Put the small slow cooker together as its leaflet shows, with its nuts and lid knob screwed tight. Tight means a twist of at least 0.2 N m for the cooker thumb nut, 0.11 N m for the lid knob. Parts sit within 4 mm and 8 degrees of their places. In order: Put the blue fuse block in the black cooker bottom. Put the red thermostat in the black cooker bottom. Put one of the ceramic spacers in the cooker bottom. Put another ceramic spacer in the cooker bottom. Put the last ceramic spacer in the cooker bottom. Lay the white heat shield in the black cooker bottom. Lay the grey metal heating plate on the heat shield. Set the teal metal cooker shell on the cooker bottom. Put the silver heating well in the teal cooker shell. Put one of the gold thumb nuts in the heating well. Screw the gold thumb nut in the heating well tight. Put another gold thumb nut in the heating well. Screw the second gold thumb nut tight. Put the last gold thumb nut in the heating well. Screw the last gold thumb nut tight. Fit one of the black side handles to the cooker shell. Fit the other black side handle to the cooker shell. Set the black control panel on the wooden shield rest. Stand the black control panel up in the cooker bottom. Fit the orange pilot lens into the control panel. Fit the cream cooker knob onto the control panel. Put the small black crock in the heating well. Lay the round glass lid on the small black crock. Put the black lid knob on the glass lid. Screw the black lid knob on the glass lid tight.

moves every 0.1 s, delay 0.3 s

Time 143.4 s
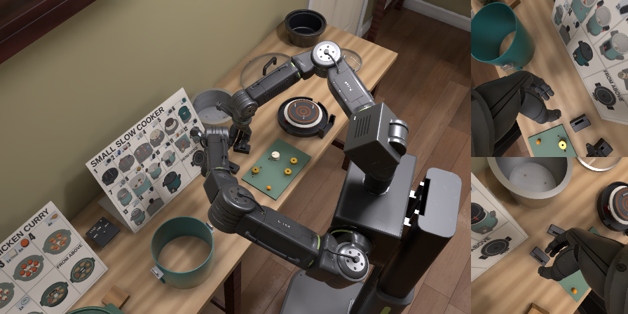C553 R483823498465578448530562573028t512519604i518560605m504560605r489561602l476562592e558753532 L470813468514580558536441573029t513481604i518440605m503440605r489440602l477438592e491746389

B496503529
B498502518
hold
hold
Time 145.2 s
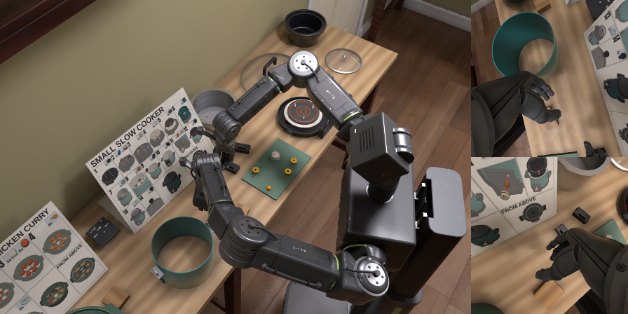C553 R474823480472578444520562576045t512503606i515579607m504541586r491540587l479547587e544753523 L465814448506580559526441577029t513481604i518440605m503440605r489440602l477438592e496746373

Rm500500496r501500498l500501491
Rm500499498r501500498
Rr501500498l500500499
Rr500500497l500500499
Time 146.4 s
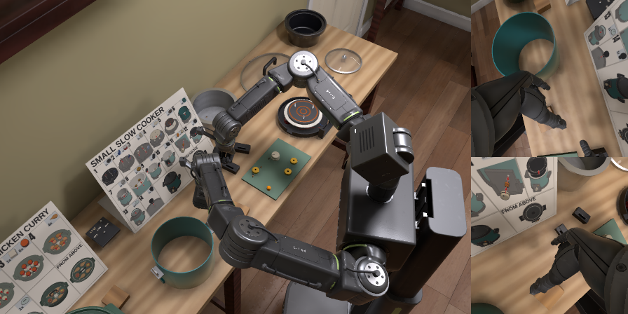C553 R474823480472578444520562576060t512490603i513588604m505536563r492533556l482533550e544753523 L465814448506580559526441577054t512506605i513415605m505463571r491466570l482465571e496746373

Lr500500498
Ll500500499
Lr500500498
hold
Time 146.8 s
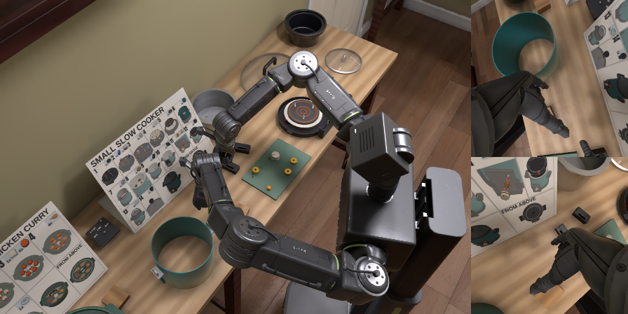C553 R474823480472578444520562576060t512490603i513588604m505536563r492533556l482533550e544753523 L465814448506580559526441577059t512510603i513415605m505463563r492467558l482467551e496746373

hold
Lr500500499
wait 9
R500499497502496501500t500508502i500497501 L499496494499504502500t500498501i500503500
R499498495504491502500t500514501i500491501 L497493488498509504500t500492501i500508500
R498497493506485504500t500516501i500488501 L494489482497515506500t500489501i500511500
R497496491507480505500t500512500i500490500 L492487477497520508500t500488501
R497496489508477506500t500512500 L492488477497522509500i500508499
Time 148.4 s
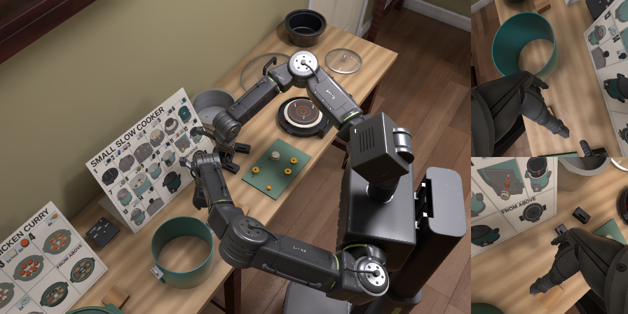C553 R474823480473578444518561577055t512493604i513586605m505536563r492533556l482533550e543752523 L465813448507581559528442577056t512510604i513418606m505463563r492467556l482467550e496745372

R497496487509476506500t500513500i500494499 L492490477496523509500t500493499i500511500
R496496486509476507500t500506500i500490500 L493492479496524509500t500491499i500512500
R495496486509476507500t500503500i500489500e493494492 L493493480495524509500t500490500i500505500
R495495485509476507500t500502500i500493500 L494494481496524509500t500490500i500505500e502494482
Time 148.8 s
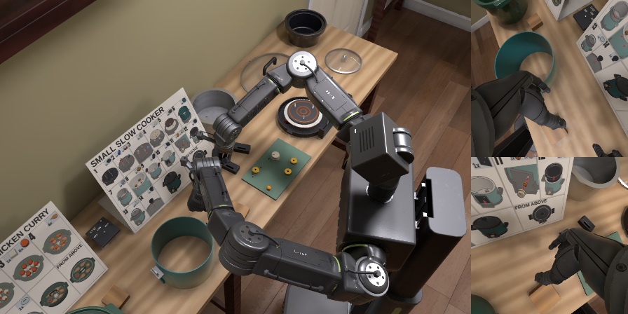C553 R473822478481581445498556583032t512510604i513574606m505536563r492533556l482533550e542752522 L462810441512583554548448571038t512497605i513429605m505463563r492467556l482467550e496743365

R496495485509476506500i500494500 L494494481496524510500t500501500
R496495485509477506500t500503500 L495495483496524510500t500497500i500509499m500500499r500499499l500500499
R496495485509477506500t500503499i500495499m500500499 L496497483496523510500t500497500i500501500r500499500l501500500
R495495484509476506500t500501500i500499500m500501500 L496498485495523509500t500495500
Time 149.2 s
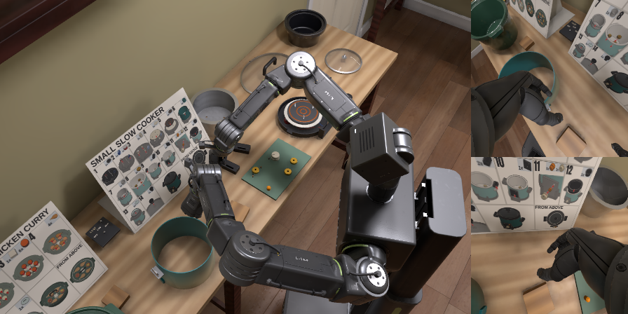C553 R471821474489585449472546584021t512516604i513563606m505536563r492533556l482533550e540750520 L460808435516587546569457558022t513486605i513439605m505463563r492467556l482467550e497741359

R495495484508476506500t500501500 L497498485495523509500t500498500i500499500
R495495484508476506500 L497498486496524509500t500497500i500499500m500500501
R496495484509476507500 L497498485496524510500
R496495484509476507500e495495492 L497499486496524510500e503500482
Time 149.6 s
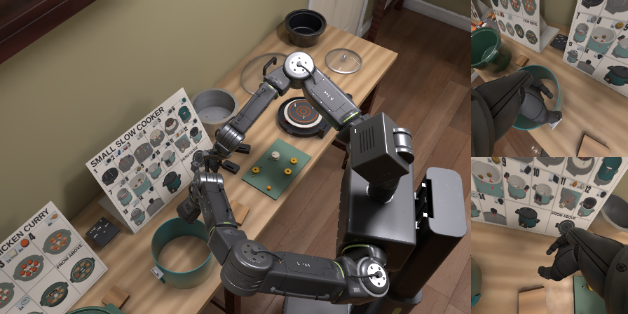C553 R469820469496590457445534576017t512519604i513559606m505537562r492533556l482533550e538749518 L458807429518592536588469537018t513483605i513441605m505463562r492466556l483467550e498740353

R496494484509476507500m500499500 L497500486496524510500e503500483
R496494484509476506500 L497500487496524509500
R496494484509476506500 L498501488496523509500
R496494483508476506500 L498501488496523509500
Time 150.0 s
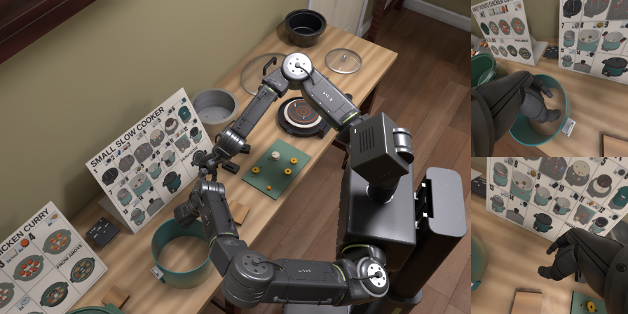C553 R468819465500593464427524564017t513519604i513560606m505537562r492533556l482533550e537747516 L457807425516595528596478516016t513481605i513441605m505463563r492466556l483467550e499740347

R496495483508476506500 L498501488496524509500
R496495484508476506500 L498501488496524510500
R496495484509477507500 L499501488496524510500
R496494484509477507500e495496492 L499502488496523510500e504504484
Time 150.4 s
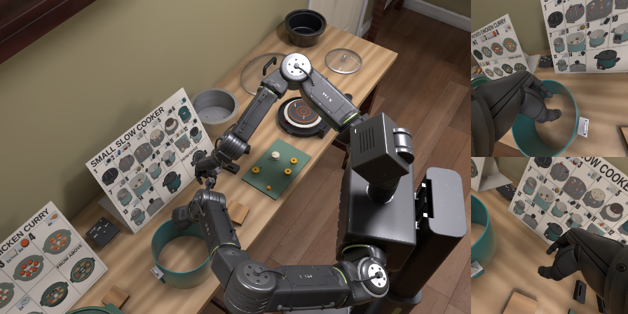C553 R467817460502596474411514544016t513519604i513560606m505536562r492533556l482533550e536746514 L456807421513597520599488492016t513481605i513441605m505463563r492466556l483467550e500741341

R496494483509476507500e495495492 L499502487496523509500e505503484
R496494484509476506500e495496492 L498501488496524509500
R497494484508476506500e496496493 L498501487496524509500
R497494484508476506500 L498501488496524510500
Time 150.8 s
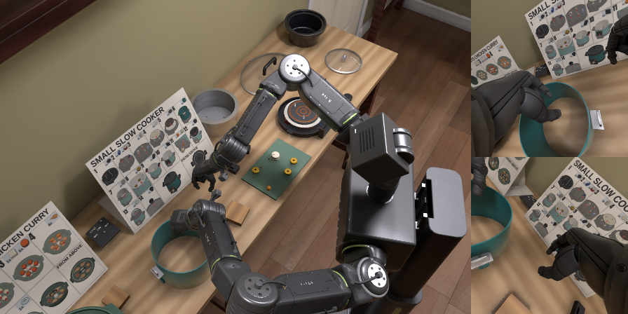C553 R465816455500599483402504521016t513519604i513560606m505536562r492533556l482533550e534745511 L455808417507599512594498466016t513481605i513441605m505463563r492466556l483467550e501742335

R497494484508476506500 L499502488496523510500
R497494484509476506500 L499502487496523510500
R497495484509476507500 L499502487495524509500
R497495484509476507500 L498501486496524509500
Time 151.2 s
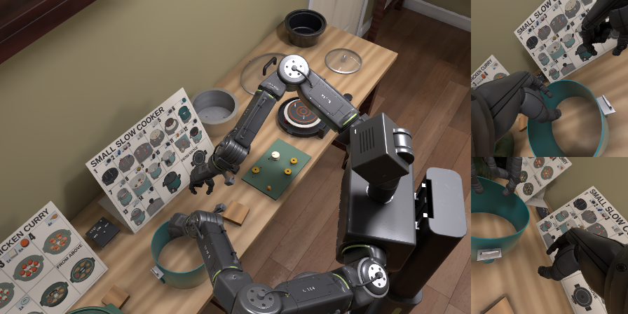C553 R463814450497600493400497494016t513519604i513560606m505536562r492533556l482533550e533743509 L453809413499600507582504443016t513481605i513441605m505463563r492466556l483467550e503744330

R497495485508476507500 L497501486496524509500
R497495485508476506500e496494491 L497501486496524510500
R497495485508476506500 L498501485496523510500
R497495485509476506500 L498500485496524510500
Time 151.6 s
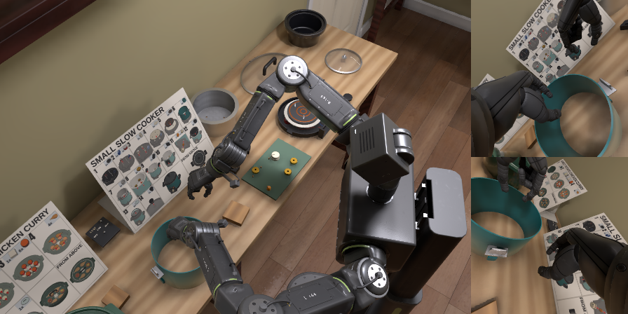C553 R462813445491600501406492468016t513519604i513560606m505536562r492533556l482533550e532743507 L452809409491599503564509423016t513481605i513441605m505463563r492466556l483467550e504747324

R498495486509477506500 L498501484496524510500
R498495486509477506500 L497501483496524510500
R497496487508477506500 L496501483495524510500
R498497487508476507500e494505495 L496500482495524509500
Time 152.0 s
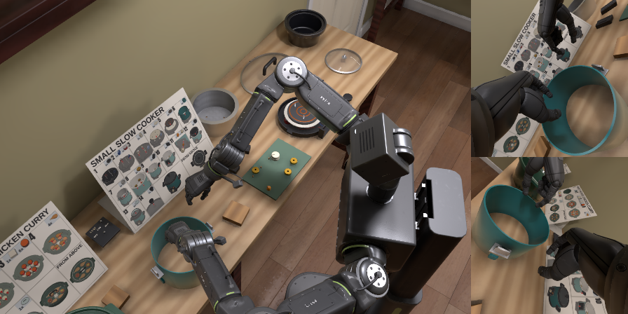C553 R460811441484598507418491444016t513519604i513560606m505536562r492533556l482533550e531741504 L451810404481598502541510409016t513481605i513441605m505463563r492466556l483467550e506751319

R498497487508476507500e494509498 L495500481496524509500
R498498488508476507500 L495500480496524509500
R498500489509476506500 L494501479496524510500
R499502489509476506500 L494502477496524510500
